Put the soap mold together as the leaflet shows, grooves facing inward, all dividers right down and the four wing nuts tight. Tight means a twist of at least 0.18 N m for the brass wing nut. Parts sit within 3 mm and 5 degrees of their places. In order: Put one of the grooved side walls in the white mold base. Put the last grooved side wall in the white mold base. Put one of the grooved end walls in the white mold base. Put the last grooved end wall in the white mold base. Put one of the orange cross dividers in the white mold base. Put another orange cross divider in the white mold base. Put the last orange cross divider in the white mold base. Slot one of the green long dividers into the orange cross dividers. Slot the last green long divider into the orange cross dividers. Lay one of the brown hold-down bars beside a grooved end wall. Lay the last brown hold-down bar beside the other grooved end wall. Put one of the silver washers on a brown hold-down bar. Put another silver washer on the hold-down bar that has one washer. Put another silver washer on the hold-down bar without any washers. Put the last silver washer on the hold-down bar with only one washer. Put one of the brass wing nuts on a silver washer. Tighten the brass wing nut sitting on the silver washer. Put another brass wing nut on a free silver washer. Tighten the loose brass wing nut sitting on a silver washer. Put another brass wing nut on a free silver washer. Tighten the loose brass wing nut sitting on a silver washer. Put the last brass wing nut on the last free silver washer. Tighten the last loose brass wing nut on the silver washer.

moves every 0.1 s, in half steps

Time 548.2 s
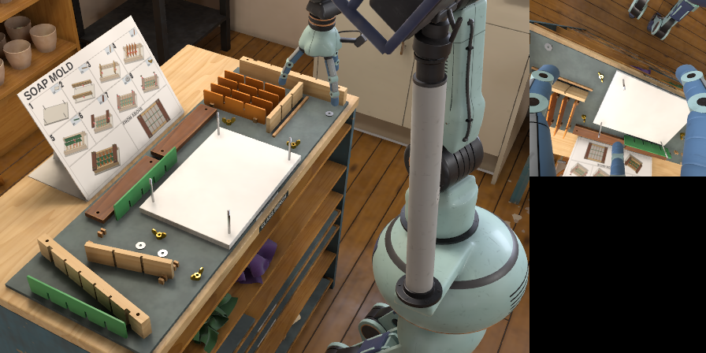C541 R528728592499600500444500417142t500418647i571541647m429541647e579633530

hold
B502503502
B508509507
B515517514
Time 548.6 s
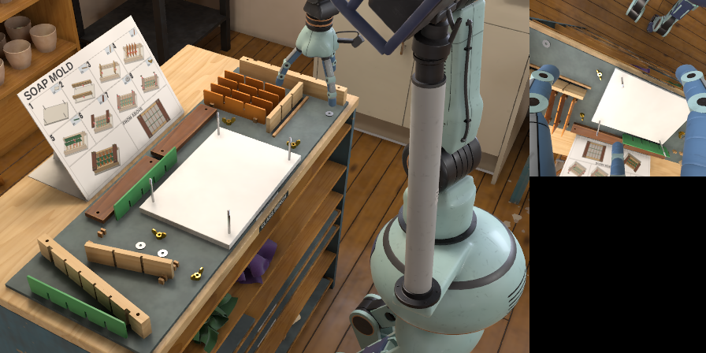C541 R525727591499600500445500416142t500418647i571541647m429541647e577633530

B521525520
B523529523
B523529522
B520525519
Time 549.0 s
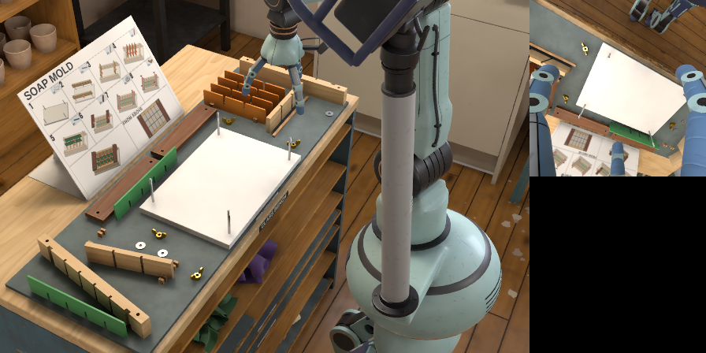C541 R505728582500600500451500413142t500418647i571541647m429541647e563633525

B515517514
B508509508
hold
hold
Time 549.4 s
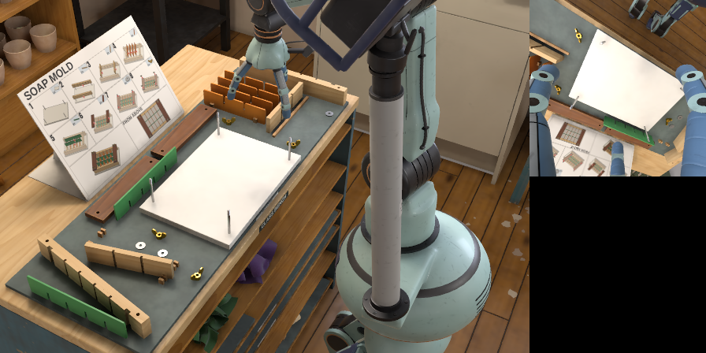C541 R500728579500600500453500412142t500418647i571541647m429541647e557633522

hold
hold
hold
hold
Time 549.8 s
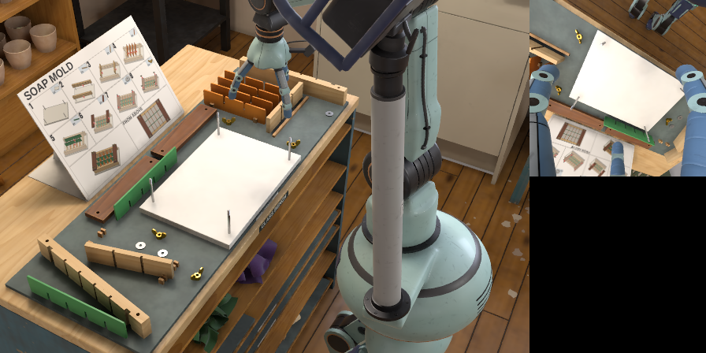C541 R500728579499600500453500412142t500418647i571541647m429541647e557633522

hold
R504506514500512500500t500507500i494497500m506497500
R506514532500528500500t500512500i490494500m510494500
R509524558500552500500t500511500i490494500m510494500
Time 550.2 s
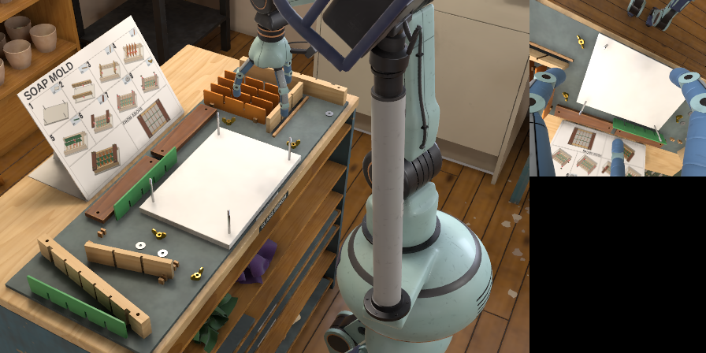C541 R501730584499600500440500420129t500428647i563536647m437536647e555633524

R514534581500574500500t500509499i491495499m509495499
R516540595500586500500t500506500i491495500m509495500
R517542601500590500500t500505500i490495500m510495500
R519542602503592499500t500505500i490494500m510494500
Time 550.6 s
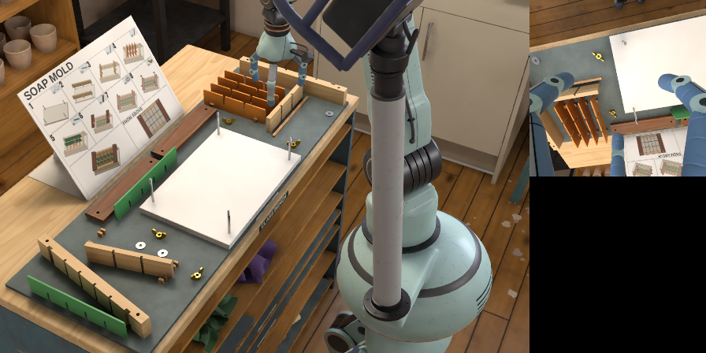C541 R505738605499600499404499473106t500436647i551530647m449530647e547637537

R517542601503594499500t500507500i490494500m510494500
R517542601503592499500t500508500i490494500m510494500
R517542601503592499500t500508500i490494500m510494500
R517542603502594501500t500508500i490494500m510494500
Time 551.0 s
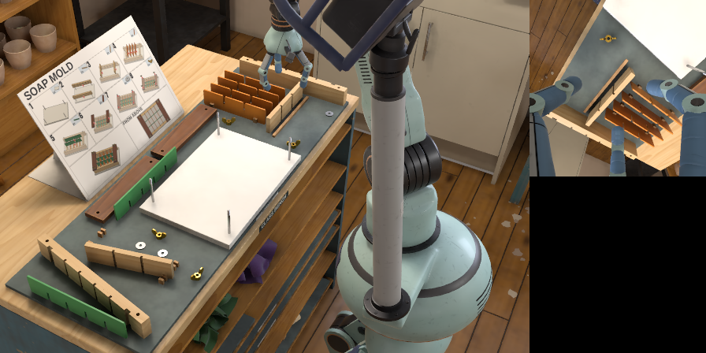C541 R509747627500600499409500542081t500446647i539523647m461523647e541644555

R517542601502592501500t500509500i490494500m510494500
R517544601503592499500t500509500i489494500m511494500
R517544601503594499500t500511500i494497500m506497500
R517542601502592501500t500512500i495497500m505497500
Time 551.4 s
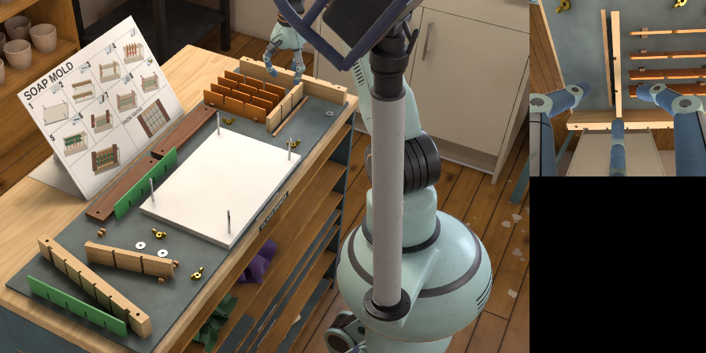C541 R513757649500600499458501591057t500458647i529517647m471517647e539656573

R517542601502592501500t500512500i497498500m503498500
R517544603503594499500t500502499i495497499m505497499
R516542599503590499500t500510497i485491495m515491495
R513536583503576499500t500504499i496498499m504498499
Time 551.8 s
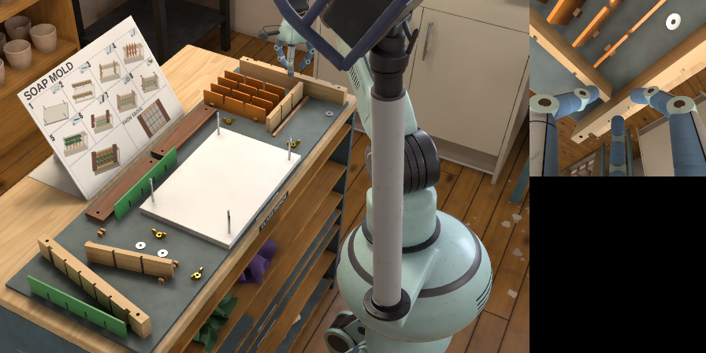C541 R517766671500600499524501597035t500469645i519511645m481511645e539675590

R510526563503558499500t500511498i491495496m509495496
R505516540504536501500t500498501i505503501m495503501
R501508522504518501500t500498501i507504502m493504502
R501502509502506501500t500497502
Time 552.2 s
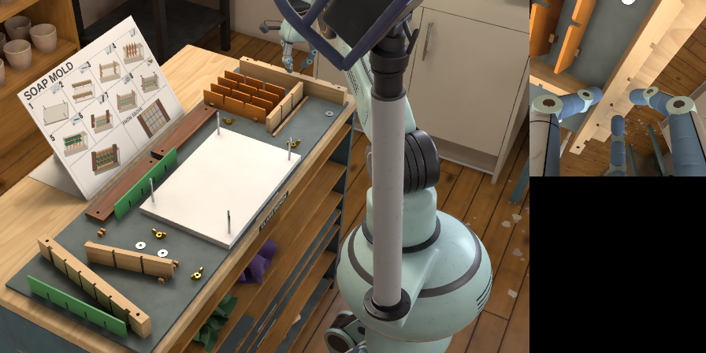C541 R518769678500600500547500588039t500470646i523513645m477513645e540686597

Ri505503502m495503502
R500500500
hold
R498502499
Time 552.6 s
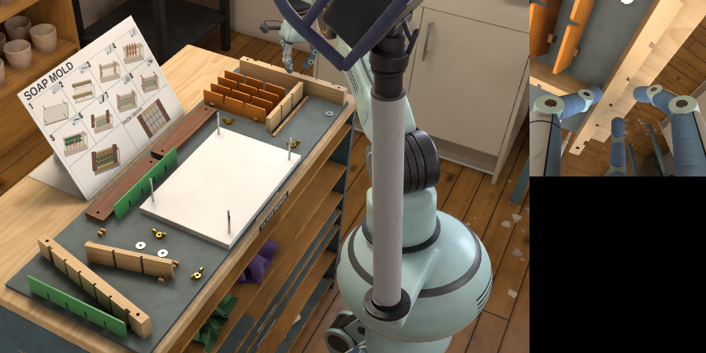C541 R518769678500600500547500588044t500470647i526515647m474515647e540686597

R496510501
R493522502502500501500
R496532501
R498534499
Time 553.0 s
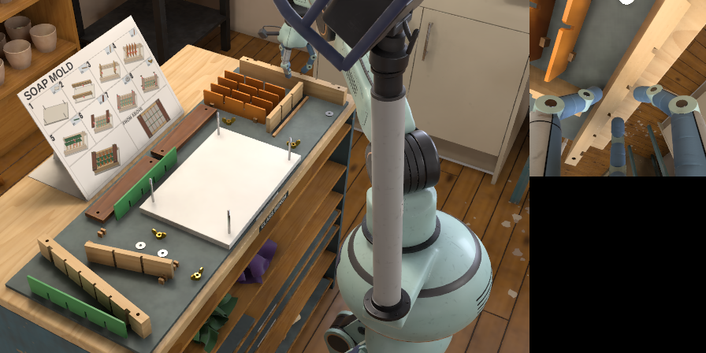C541 R517774678500600501547500588044t500470647i526515647m474515647e540687598

R500530500
R500522500
hold
R500502500
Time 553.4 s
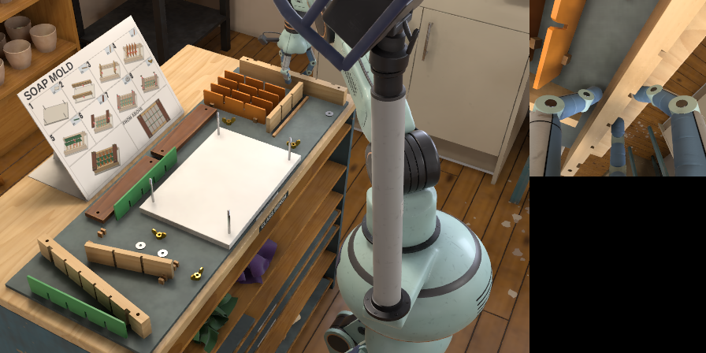C541 R517778678500600501547500588044t500470647i526515647m474515647e539689598

hold
hold
Rt500512500i489494500m511494500
Rt500504499i495497499m505497499
Rt500512495i484491493m516491493
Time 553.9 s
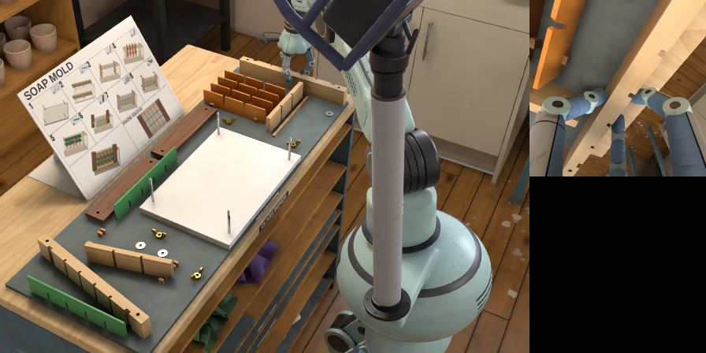C541 R517778678499600501547499588031t500476647i520512646m480512646e539689598

Rt500501500i495497500m501499500
R500496500t500498501i498498501m497501501
R500488500i500498502m495501502
R500478500t500509496i492493495m509494496
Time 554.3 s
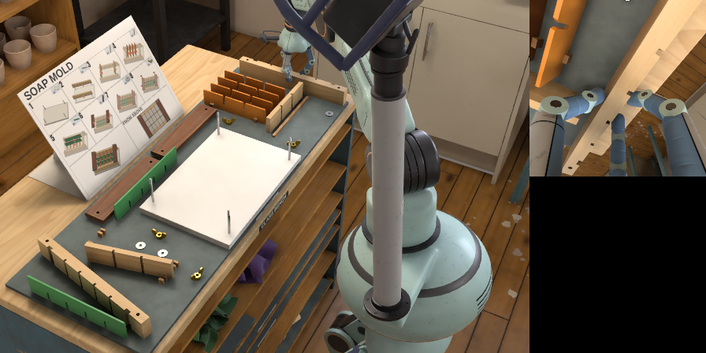C541 R517776679499600501547499588029t500474647i516511647m480512646e539689598

R500468500t500519491i481487487m522487488
R500472500t500526487i474483479m529483480
R500486500t500521489i480486484m522486484
Rt500511495i484493490m516492490
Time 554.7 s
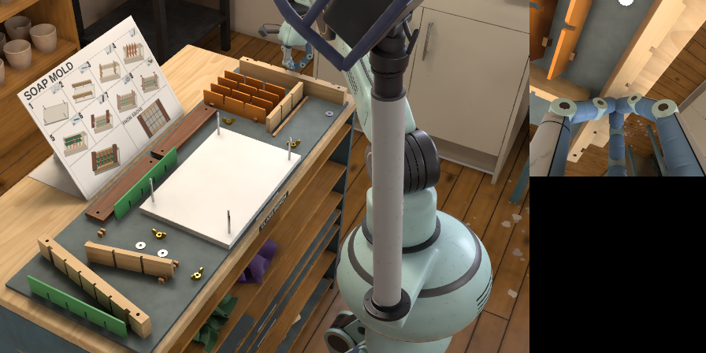C541 R517771679499600501547499588000t500491640i505501639m494501639e540687597

Rt500491507i510508508m490508508
Rt500495504i502503504m498503504
Rt500495502i503503503m498503502
Rt500493501i507505502m494504501
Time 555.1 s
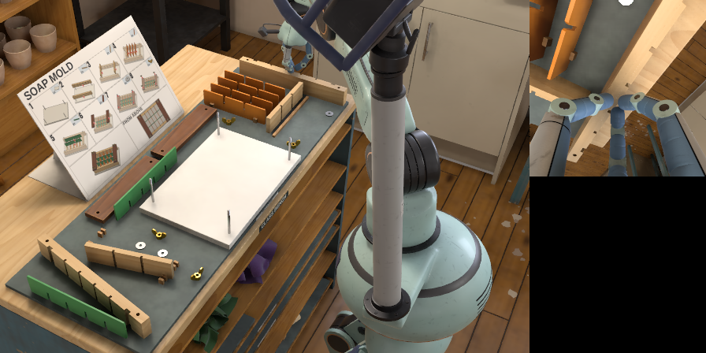C541 R517771679499600501547499588007t500485645i509505644m491505644e540687597

Rt500487502i515509503m486509503
Rt500486502i516510503m484509503
Rm488507502
hold
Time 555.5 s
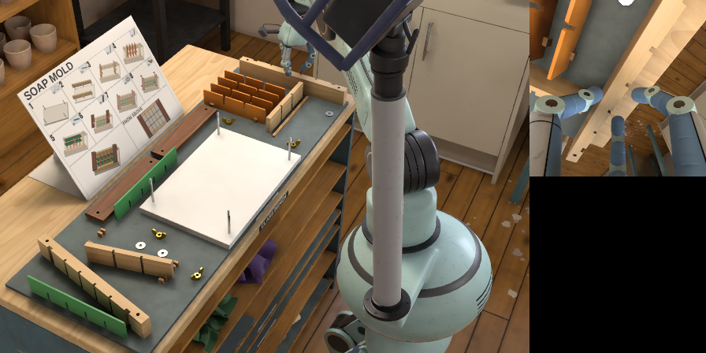C541 R517771679499600501547499588042t500470647i524515647m475514647e540687597

hold
hold
R500508500
R500522500499500502500
R500530500
